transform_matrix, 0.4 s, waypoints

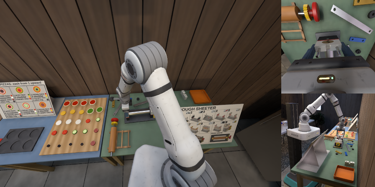R 402 356 105, 0 0 -100, 95 31 0, 83. Base. Camera 0 166 810, 64 13 -76, 20 -98 0
matrix: -0.313 0.950 0.003 0.402 0.950 0.313 0.002 0.356 0.001 0.003 -1.000 0.105; gripper: 0.083
base: 0.000 0.000 0.000

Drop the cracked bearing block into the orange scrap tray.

matrix: -0.313 0.950 0.004 0.402 0.950 0.313 0.003 0.355 0.001 0.004 -1.000 0.139; gripper: 0.074
